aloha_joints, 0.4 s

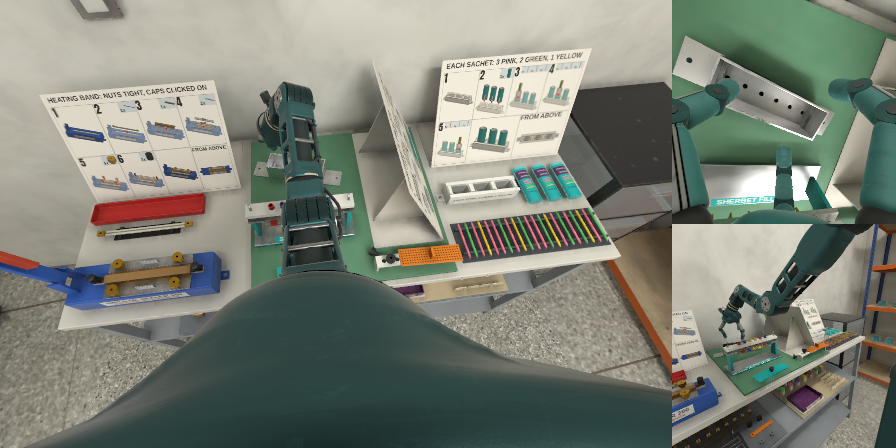R joints -2 44 61 28 -79 101, 690 42 123, 29 -18 -94, -28 -96 10, 92, tips 0 -55 152, 47 27 152, -47 27 152. Torso joints 697. Base. Head -7 62. Camera 94 -8 773, 47 -6 -88, -12 -99 0
[-0.029, 0.773, 1.066, 0.496, -1.382, 1.767, 0.63, 0.000, -0.055, 0.152, 0.047, 0.027, 0.152, -0.047, 0.027, 0.152, 0.697, 0.000, 0.000, 0.000, -0.121, 1.082]

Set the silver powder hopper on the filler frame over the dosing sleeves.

[0.009, 0.827, 0.891, 0.510, -1.134, 2.160, 0.63, 0.000, -0.055, 0.152, 0.048, 0.027, 0.152, -0.048, 0.027, 0.152, 0.697, 0.000, 0.000, 0.000, -0.121, 1.082]
